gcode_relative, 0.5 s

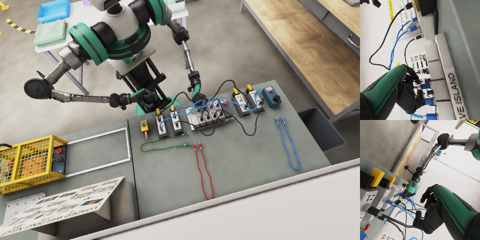R 370 -128 181, 91 33 -26, -35 94 0, 12, tips 17 28 107, 17 66 108, 6 43 74, -10 40 66, -21 39 59. L 555 90 89, 97 0 -25, -9 95 -31, 6, tips 15 -32 106, 18 -61 109, 7 -45 64, -10 -43 56, -22 -42 51. Base. Camera 900 -344 992, -38 26 -89, 69 71 -9

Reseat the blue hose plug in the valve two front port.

T1 G91 G1 X0.0 Y0.0 Z0.0 A0.0 B0.0 C0.0 S11.3
T2 G91 G1 X-15.6 Y-0.3 Z16.4 A0.0 B0.0 C0.0 S11.6
T2 M100 (thumb) 1.9 -0.3 0.5
T2 M100 (index) 0.5 0.7 0.1
T2 M100 (middle) 0.0 0.0 6.3
T2 M100 (ring) 0.1 0.2 4.1
T2 M100 (little) 0.0 1.3 4.3
